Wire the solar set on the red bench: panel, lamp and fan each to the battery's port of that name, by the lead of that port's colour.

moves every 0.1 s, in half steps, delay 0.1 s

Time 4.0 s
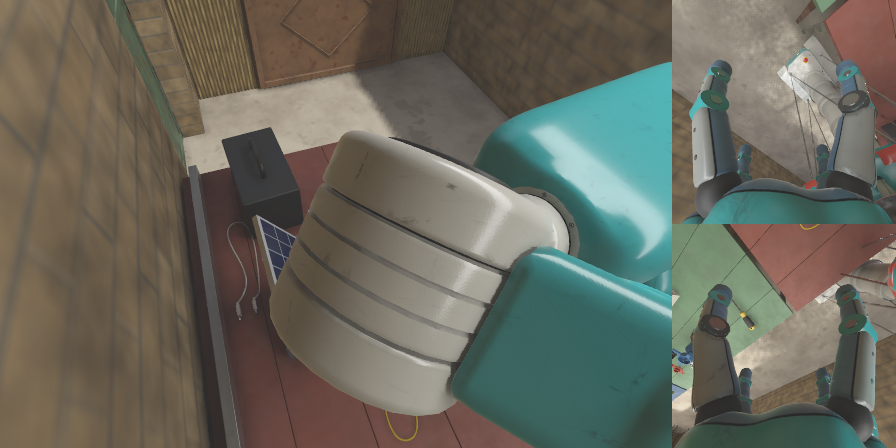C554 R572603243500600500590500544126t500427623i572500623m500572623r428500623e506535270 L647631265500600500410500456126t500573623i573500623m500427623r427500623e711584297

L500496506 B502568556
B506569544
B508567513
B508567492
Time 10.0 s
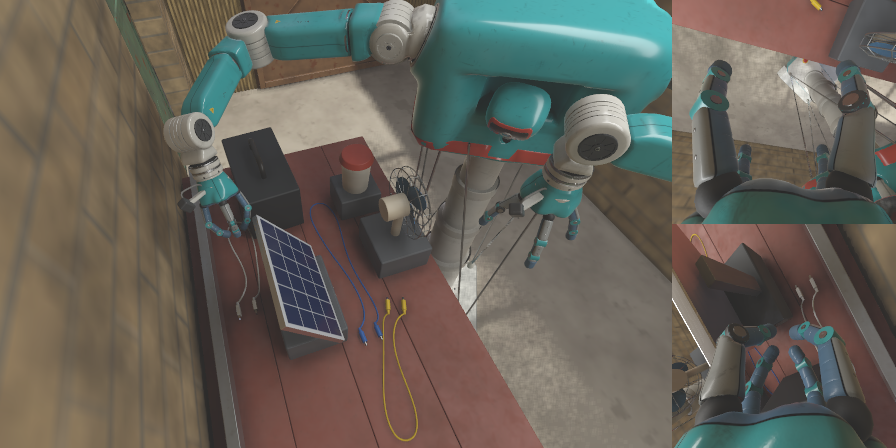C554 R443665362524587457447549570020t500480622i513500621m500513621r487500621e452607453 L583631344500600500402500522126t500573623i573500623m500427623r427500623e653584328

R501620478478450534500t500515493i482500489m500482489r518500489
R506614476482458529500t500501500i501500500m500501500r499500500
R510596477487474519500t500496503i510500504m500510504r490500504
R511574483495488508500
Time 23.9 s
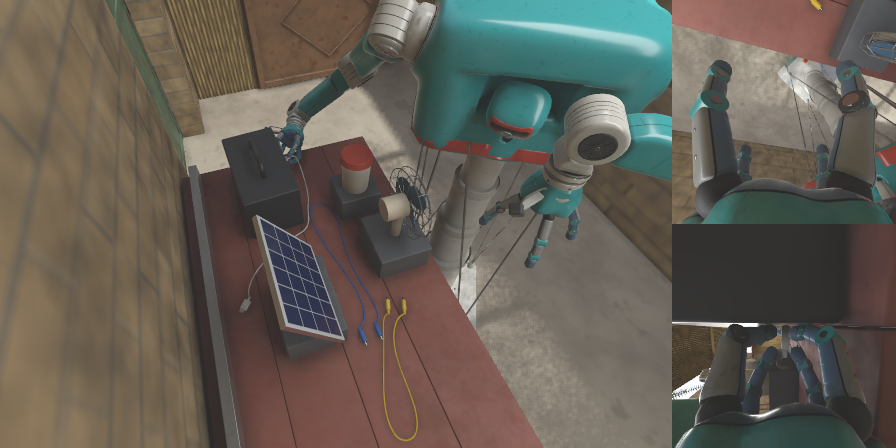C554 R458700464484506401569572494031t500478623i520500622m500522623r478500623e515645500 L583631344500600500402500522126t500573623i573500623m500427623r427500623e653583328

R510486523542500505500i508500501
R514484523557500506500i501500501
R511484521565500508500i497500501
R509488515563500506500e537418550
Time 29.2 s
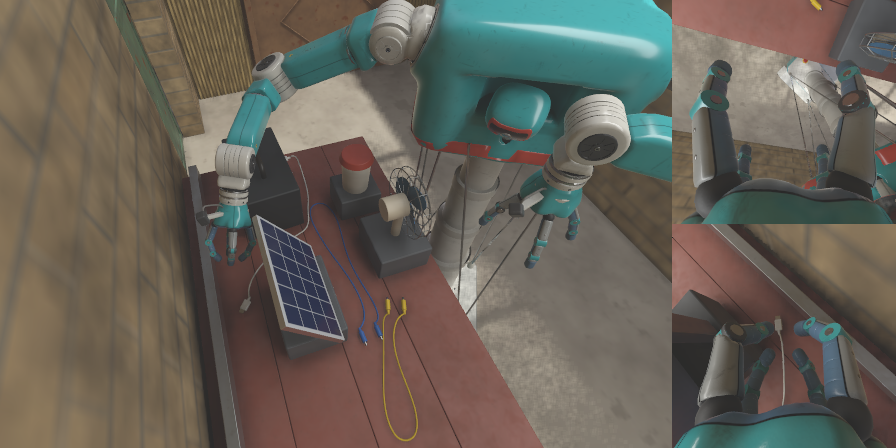C554 R439682354487579440465553577034t500476623i524500623m500524623r476500623e463633455 L583631344500600500402500522126t500573623i573500623m500427623r427500623e653584328

R501558478498488504500
R501528492
hold
hold
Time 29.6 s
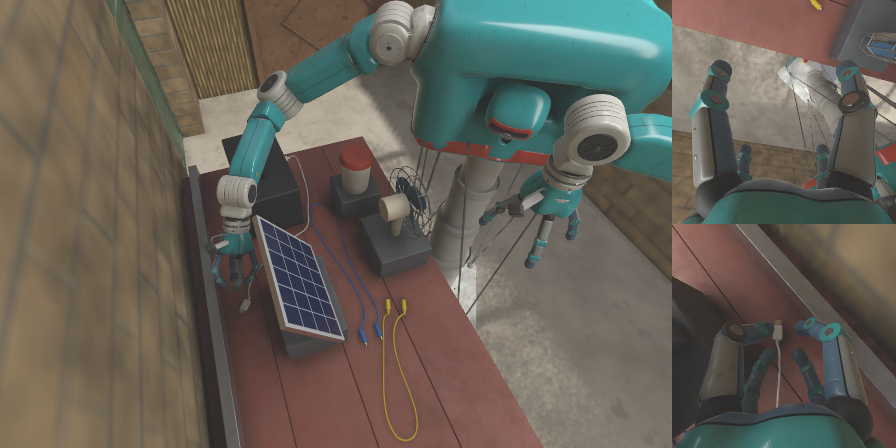C554 R439693350490578438458553574034t500476623i524500623m500524623r476500623e464637451 L583631344500600500402500522126t500573623i573500623m500427623r427500623e653584328

hold
hold
hold
R498494502
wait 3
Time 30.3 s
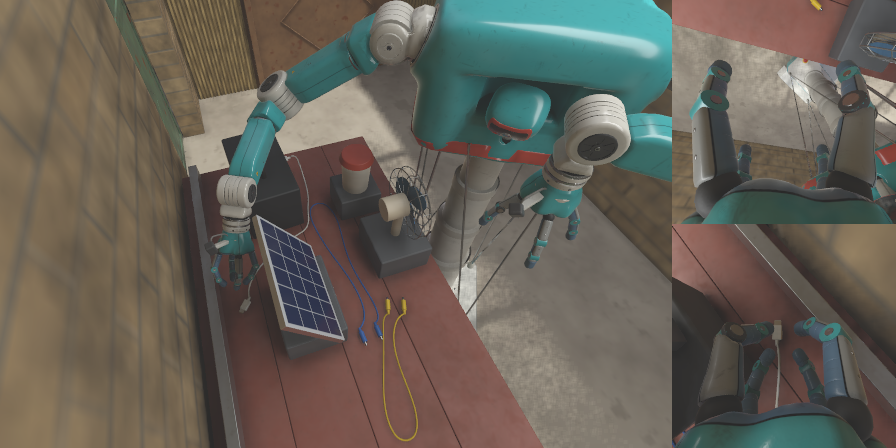C554 R439692350490578438458553574034t500476623i524500623m500524623r476500623e464637452 L583631344500600500402500522126t500573623i573500623m500427623r427500623e653584328

hold
Re488478499
R502496500e476458498
Re472452494
Re474452494
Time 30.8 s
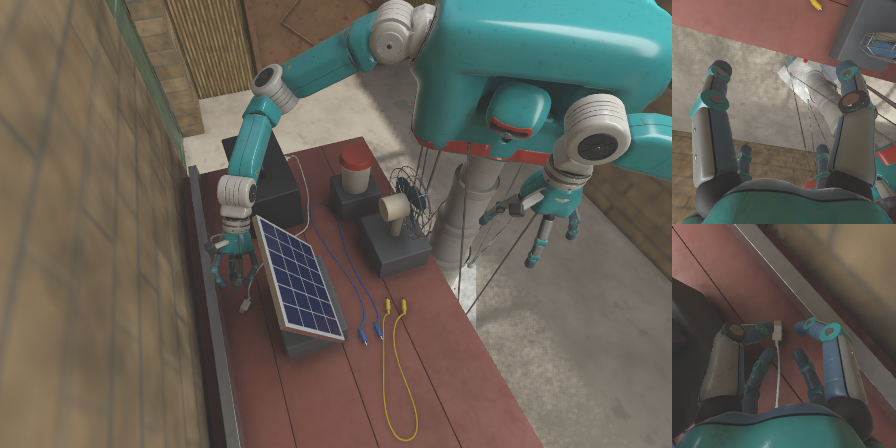C554 R439692350490578439458553574034t500476623i524500623m500524623r476500623e460630451 L583631344500600500402500522126t500573623i573500623m500427623r427500623e653584328

R500496502e479458491
Re490476495
hold
hold
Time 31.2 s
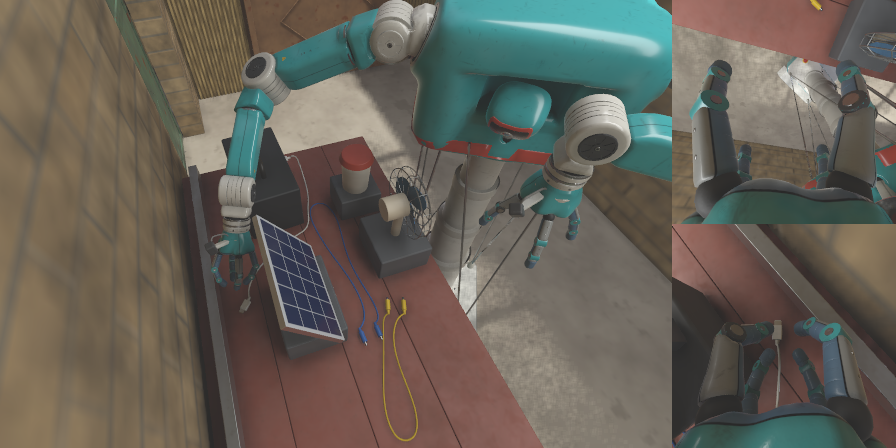C554 R439692350490578439458553574034t500476623i524500623m500524623r476500623e457624450 L583631344500600500402500522126t500573623i573500623m500427623r427500623e653583328

R505510490502496504500
R513528479505494510500
R516540473505494512500
R514544475503496508500
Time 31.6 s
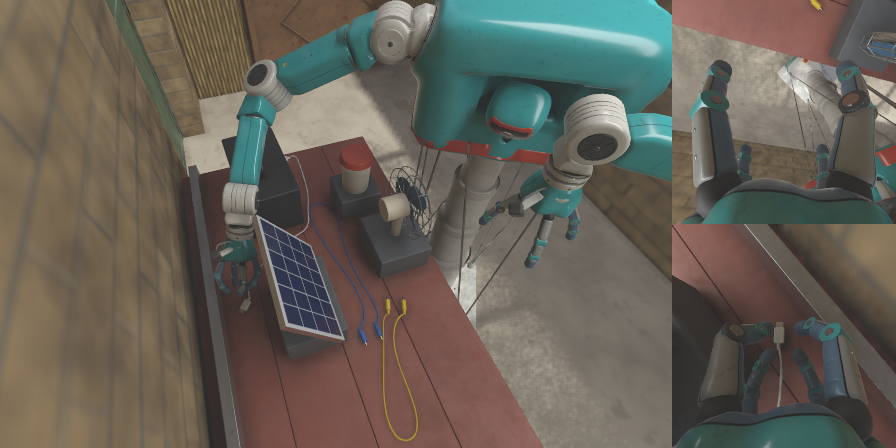C554 R441698346488579440453548574034t500476623i524500623m500524623r476500623e459629445 L583631344500600500402500522126t500573623i573500623m500427623r427500623e653584328

R507542481502496504500
R501534490
R500520496500500502500
R500508498
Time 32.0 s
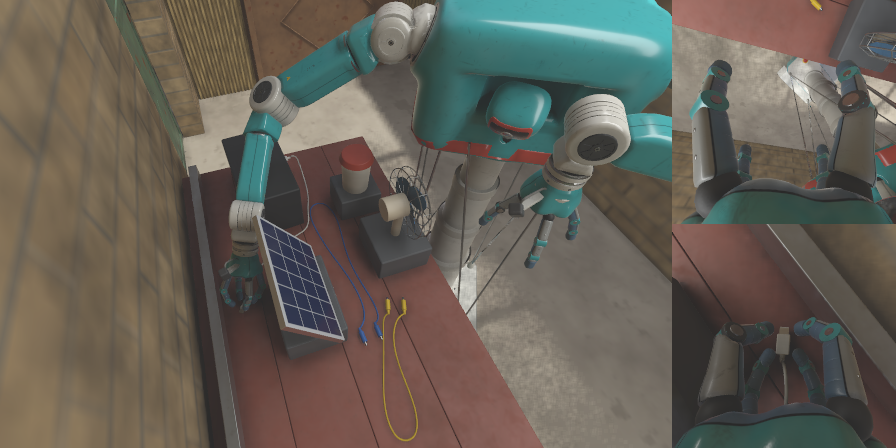C554 R442706343487579441451547574034t500476623i524500623m500524623r476500623e462634440 L583631344500600500402500522126t500573623i573500623m500427623r427500623e653583328

R500500500
R500500500
Rt500505500i495500500m500496500r504500500
Rm500496500r505500500
Rt500506500i494500500m500496500r505500500
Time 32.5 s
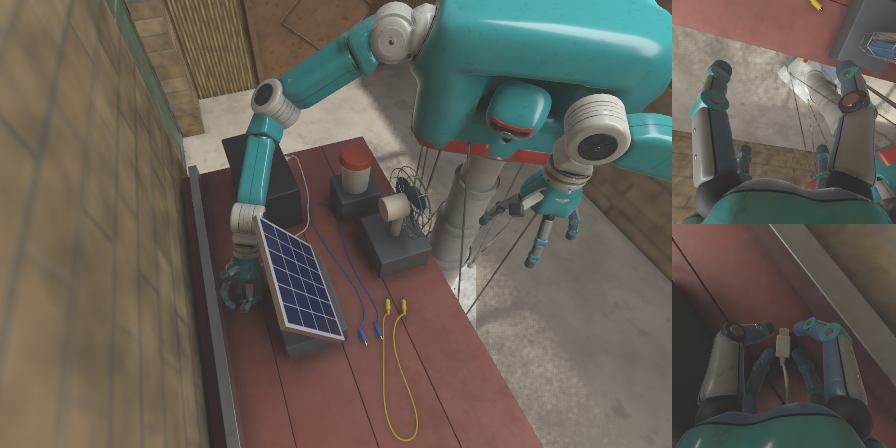C554 R442707343486579441451547574030t500478623i522500623m500522623r477500623e462635440 L583631344500600500402500522126t500573623i573500623m500427623r427500623e653583328

Rt500506500i494500500m500495500r505500500
Rt500505500i494500500m500501500r500500499
Rt500506500i494500500m500501500r500500499
Rt500506500i494500500
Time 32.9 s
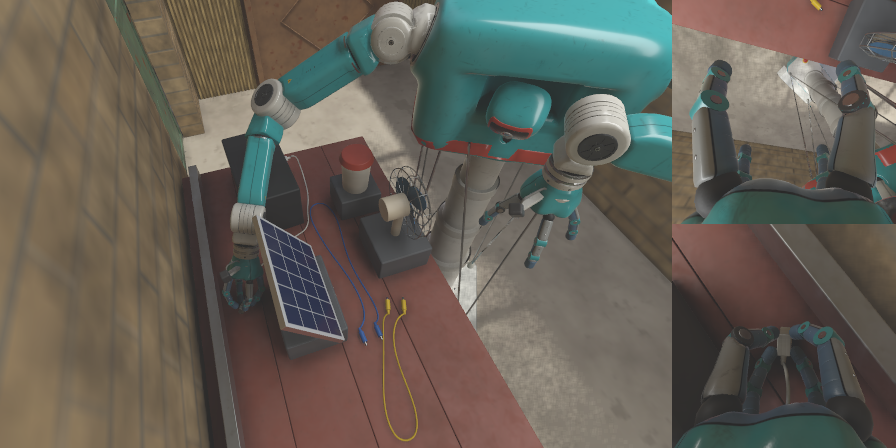C554 R442707343487579441451547574021t500485623i516500624m500520623r480500623e462635440 L583631344500600500402500522126t500573623i573500623m500427623r427500623e653583328

Rt500505500i494500500
Rt500506499i494500499
Rt500506499i493500499r500500501
Rt500505500i494500499r500500501
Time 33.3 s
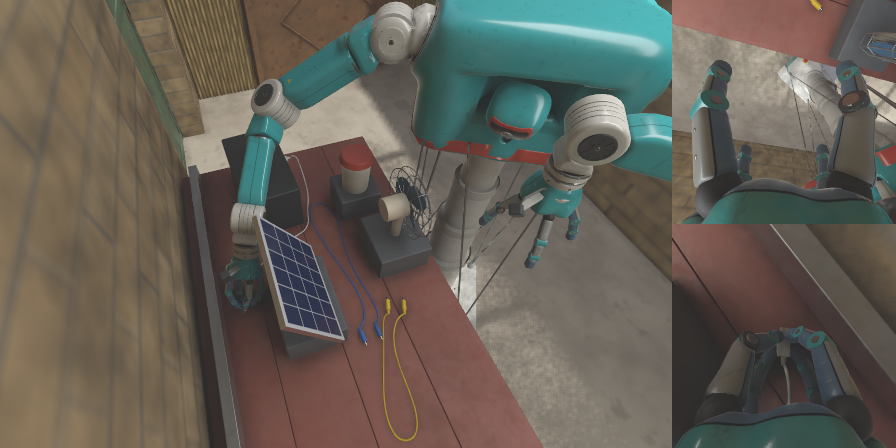C554 R442707343487579441451547574015t500492623i509500623m500520623r479500623e462635440 L583631344500600500402500522126t500573623i573500623m500427623r427500623e653583328

Rt500505500i494500500r500500501
Rt500503498i493500496m500494498r507500497
Rt500513490i480500485m500480490r521500489
Rt500522481i468500470m500467478r533500477
